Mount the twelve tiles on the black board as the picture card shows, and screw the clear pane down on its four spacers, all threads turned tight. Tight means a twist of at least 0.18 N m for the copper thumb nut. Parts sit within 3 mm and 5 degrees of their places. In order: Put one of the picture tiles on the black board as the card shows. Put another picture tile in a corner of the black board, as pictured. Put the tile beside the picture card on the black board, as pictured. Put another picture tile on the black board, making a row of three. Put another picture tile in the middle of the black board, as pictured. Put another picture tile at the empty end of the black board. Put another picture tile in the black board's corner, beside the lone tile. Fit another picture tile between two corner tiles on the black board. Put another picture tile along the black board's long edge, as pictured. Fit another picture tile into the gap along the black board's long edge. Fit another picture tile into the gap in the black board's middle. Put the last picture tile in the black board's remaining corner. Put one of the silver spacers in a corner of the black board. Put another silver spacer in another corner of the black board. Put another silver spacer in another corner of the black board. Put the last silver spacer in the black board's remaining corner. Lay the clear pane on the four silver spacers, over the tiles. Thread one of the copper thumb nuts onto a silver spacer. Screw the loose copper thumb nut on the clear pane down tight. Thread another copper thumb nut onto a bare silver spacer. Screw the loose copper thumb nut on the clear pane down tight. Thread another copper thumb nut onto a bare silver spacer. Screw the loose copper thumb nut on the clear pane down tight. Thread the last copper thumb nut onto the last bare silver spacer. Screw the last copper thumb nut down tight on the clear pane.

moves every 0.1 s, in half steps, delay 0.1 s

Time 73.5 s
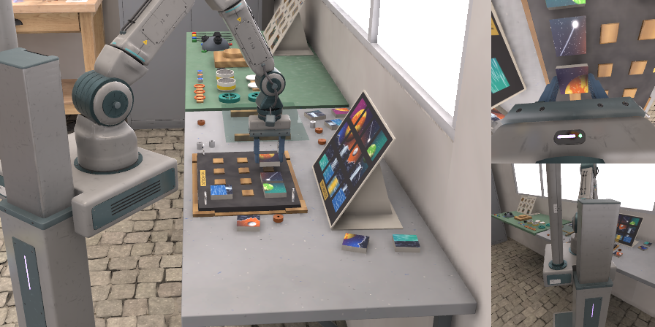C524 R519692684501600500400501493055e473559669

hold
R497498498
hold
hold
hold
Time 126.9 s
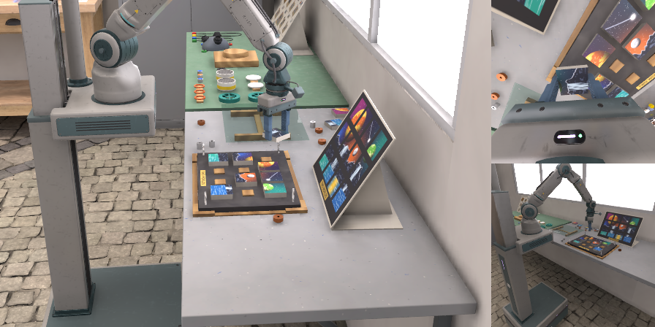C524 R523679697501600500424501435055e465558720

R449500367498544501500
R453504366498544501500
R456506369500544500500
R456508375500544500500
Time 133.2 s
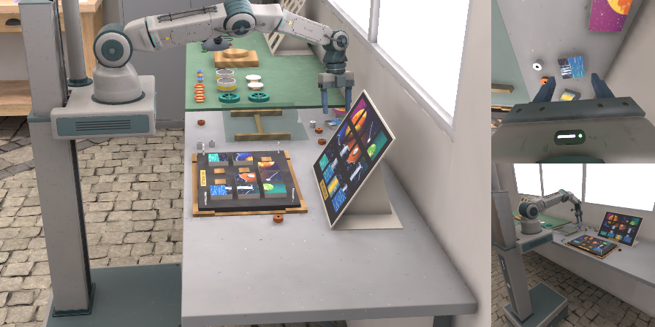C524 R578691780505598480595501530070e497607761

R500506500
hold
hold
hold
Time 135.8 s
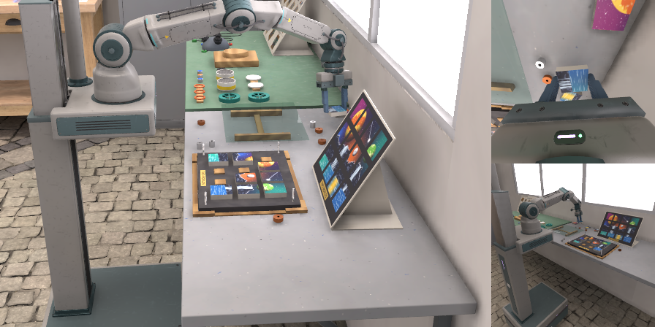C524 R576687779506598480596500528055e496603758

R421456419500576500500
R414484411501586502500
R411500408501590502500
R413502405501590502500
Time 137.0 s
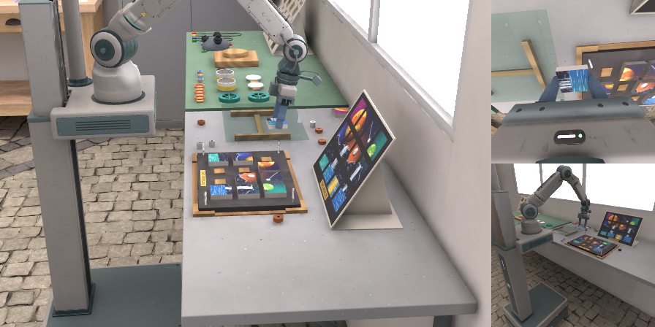C524 R523679723480598500501500400055e473562728

R414500403500588500500
R414500403500588500500
R414498403500588500500
R411500402501590502500
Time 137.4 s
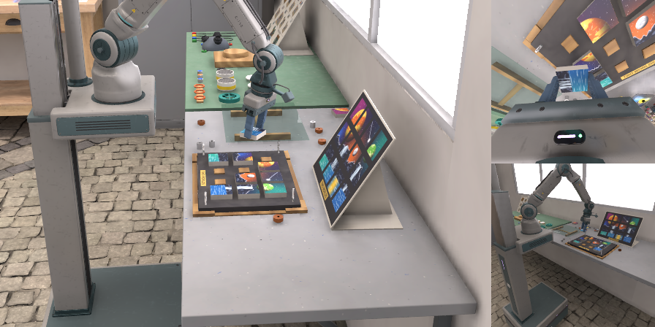C524 R505679703484598512441501419055e462556718

R415500407501588502500
R420506416500586500500
R438524433498574501500
R454544451498560501500
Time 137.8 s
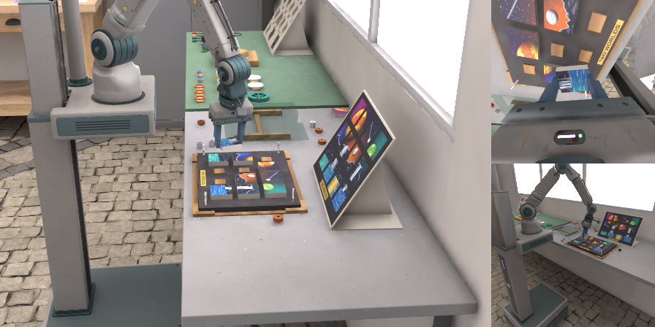C524 R488680685494598520405501470055e453553709

R476556476500536500500
R491552490500518500500
R500534500
R501516502
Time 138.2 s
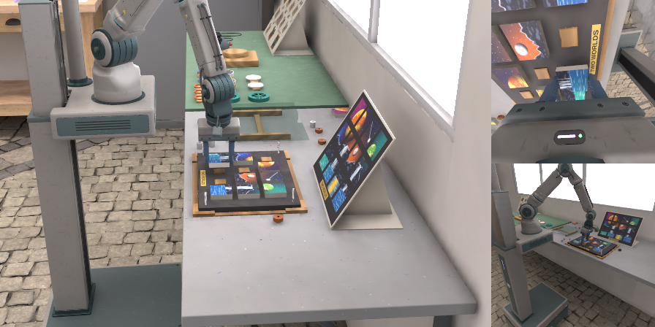C524 R484691680499598521400500493055e453557702

R501504502
hold
hold
R501508502
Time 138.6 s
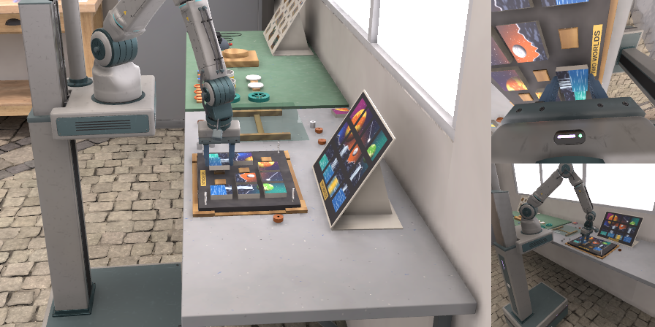C524 R484692680499598520400500493055e454559702

R501516504
R501520504
R501518504
R501516502
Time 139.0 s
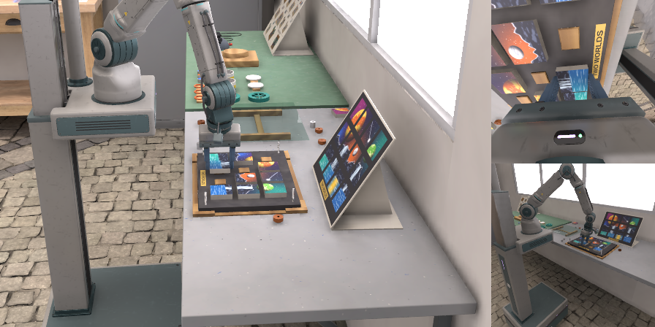C524 R484695681499598520400500493055e456560701

R499512498
R498512501
R501510502
hold
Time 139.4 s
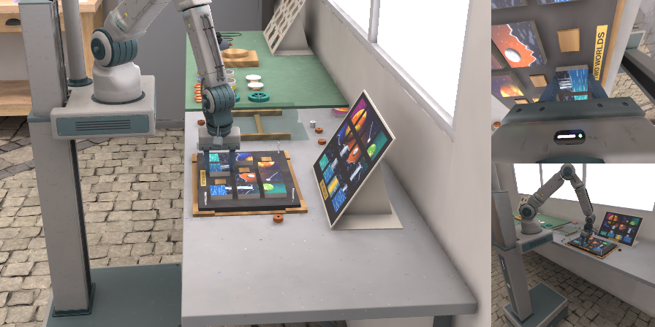C524 R484697681499598520400500493055e456562699

hold
R501506502500500500514
R501506502500500500506
hold
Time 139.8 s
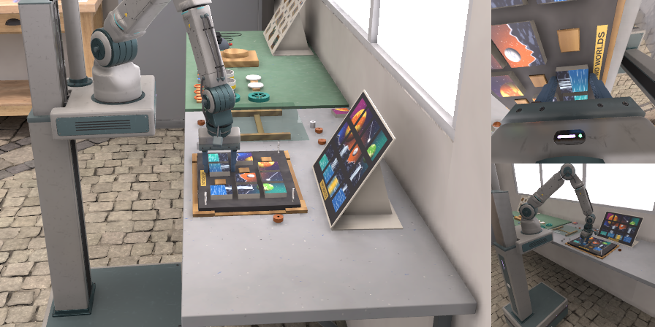C524 R484697681499598520400500493069e456562699

hold
hold
hold
R500486500
R500470500e483482507
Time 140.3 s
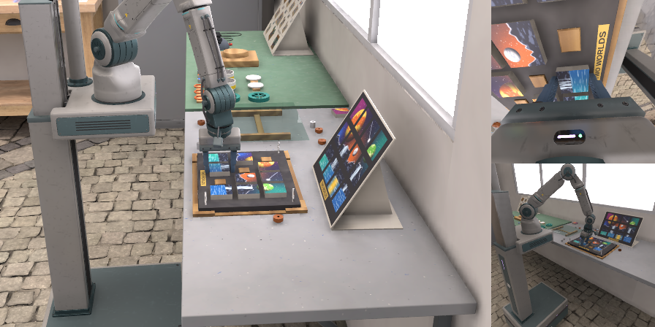C524 R484698681499598520400500493061e457562699

R506450500e479470519
R518442505500502500500
R554454519500504500500
R590476533500508500509
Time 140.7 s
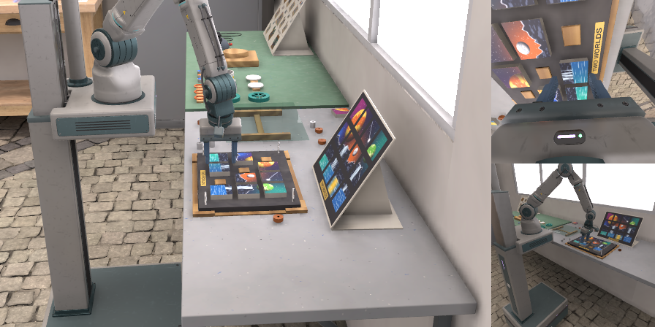C524 R486689681499598520400500494061e453557703

R615492549500510500500
R626496558500512500500
R628500563500512500500
R625504566500512500500
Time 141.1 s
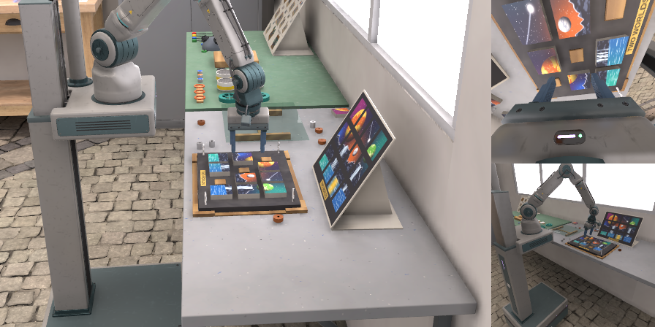C524 R507685690500598520400500500070e462559711

R620506570502512499500
R614502574501512498500
R612500579499512498500
R612498585499514498500
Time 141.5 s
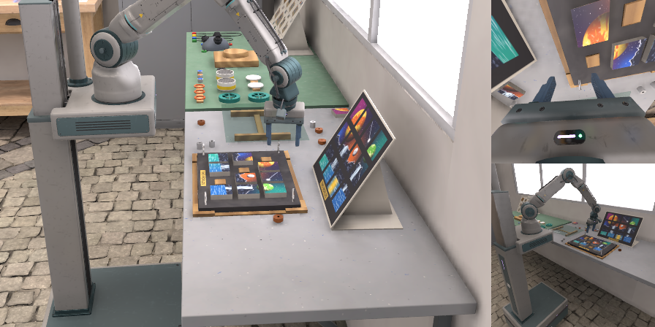C524 R533686705502598521400500509070e475567720

R611500590500514500500
R607498591500512500500
R602500594499512498500
R597502600499512498500
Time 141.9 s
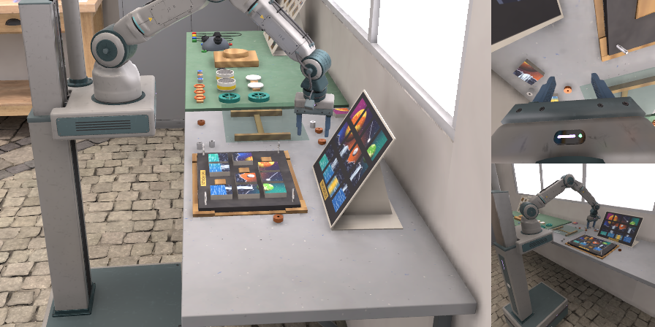C524 R556686723503598520402499518070e485578732

R590504604499512498500
R581504601501512498500
R563512583501512498500
R545520559500508500500
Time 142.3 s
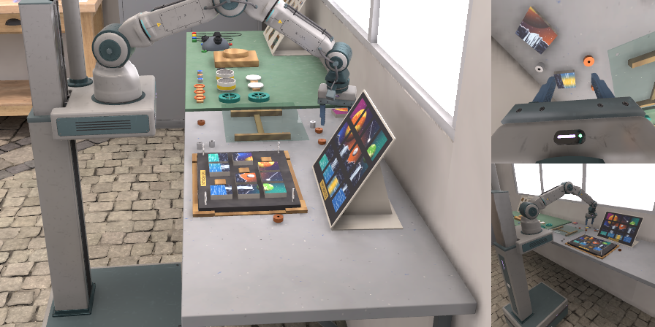C524 R574686744505598520404500527070e493591744

R525528534500504500500
R512530513
R503522503
R501512502
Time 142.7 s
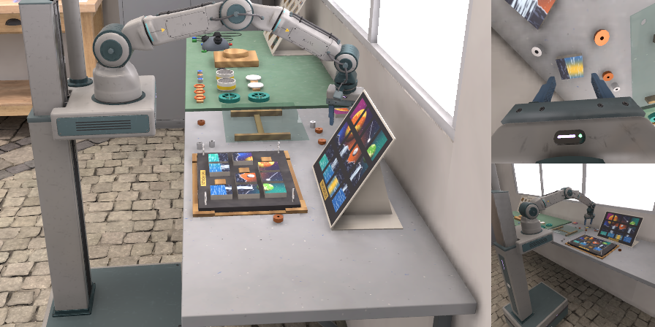C524 R581691753506598519405500531070e496601748

hold
hold
hold
R501508498500498500500
R501518496500494500500
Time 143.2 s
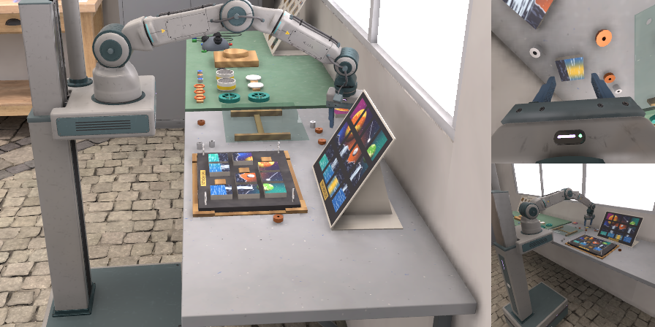C524 R581693753506598520405500531070e496602748

R501526496500492500500
R501530496500492500500
R501528498
R501524498
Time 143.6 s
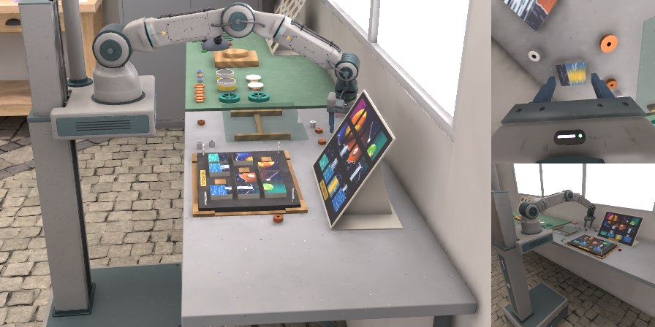C524 R581698752506598520403500526070e497606747

R501512498
R501506498
hold
R500502500
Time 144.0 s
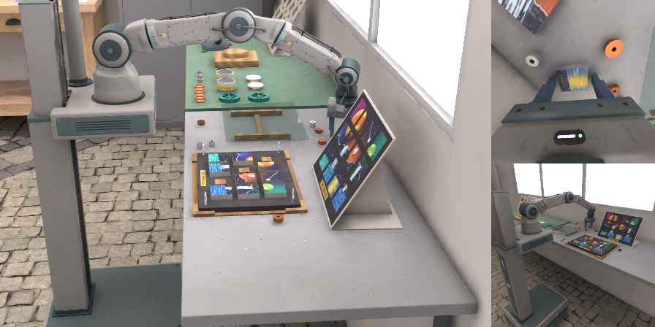C524 R582701752505598520403500526070e498609747

hold
R500500500500500500477
hold
hold
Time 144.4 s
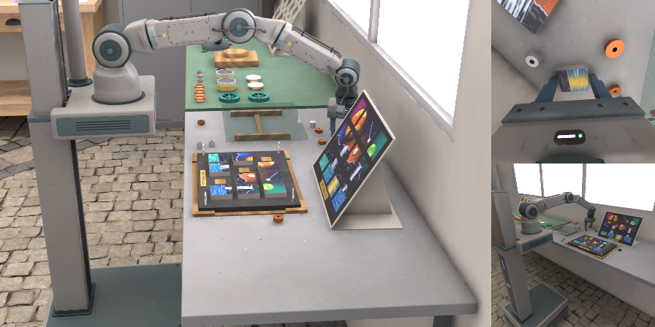C524 R582701752505598520403500526055e498609747

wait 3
R500480500
R499458498
R496430495
R488418487500498500500
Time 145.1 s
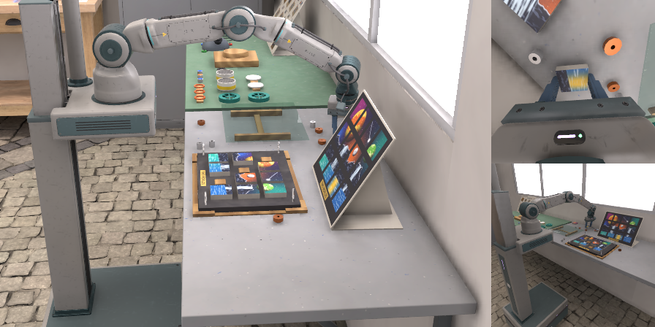C524 R582697752506598520403500526055e497607747

R464418465500496500500
R436432440500494500500
R413458422500492500500
R403482415501490502500
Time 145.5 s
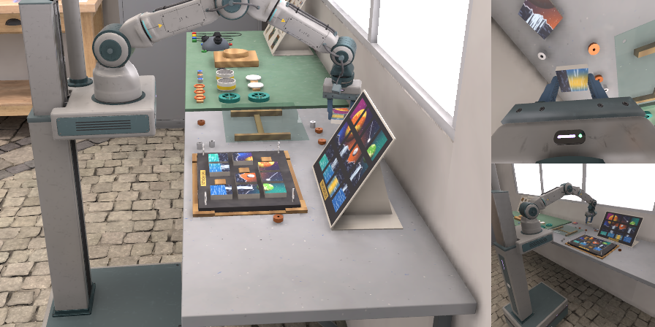C524 R575682745506598520403501523055e492588744

R400496411501490502500e454428445
R399498409501490502500
R397496408500490500500
R399498408500492500500
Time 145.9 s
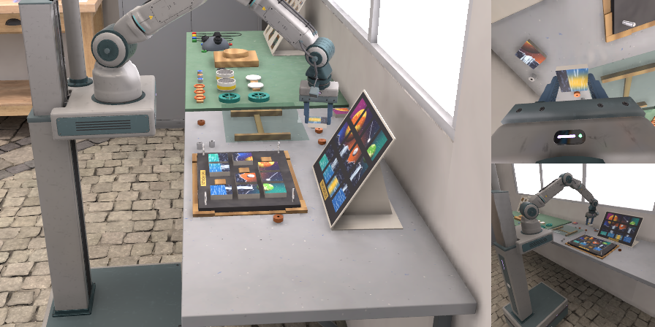C524 R554679726504598521401501517055e482572734

R402498411499492502500
R402500411499490502500
R401500409501490502500
R402498404500490500500
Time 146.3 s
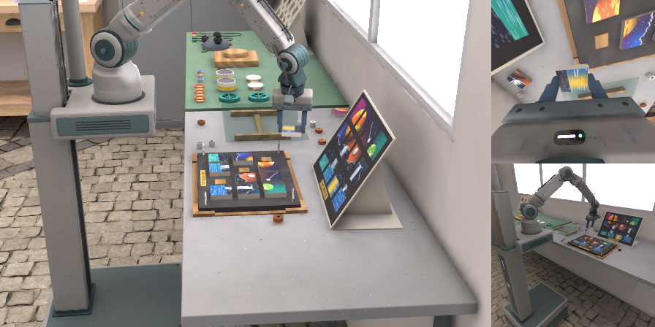C524 R534679708503598520400501510055e472563724

R402498404500492500500
R403500408501492502500
R404500410501490502500
R404500412500490500500
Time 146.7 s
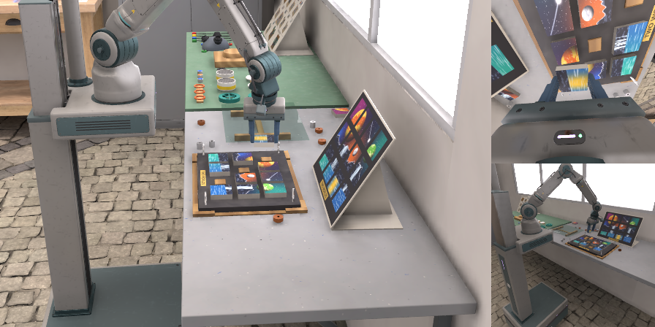C524 R513679688502598521400501504055e463559713

R403502415500490500500
R409506421498492501500
R426526435498492501500
R447546451500494500500
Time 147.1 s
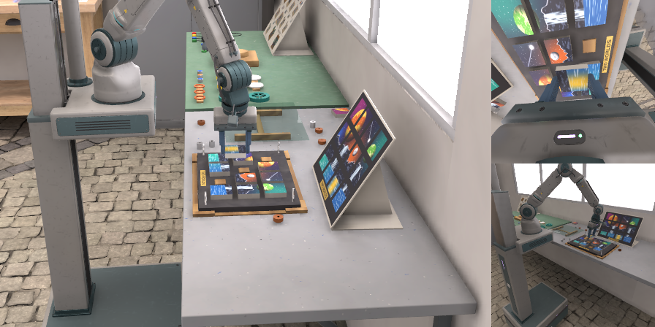C524 R493679671500598521400501496055e454557704

R468554472501496502500e500532458
R486548488
R495532497
R500516500
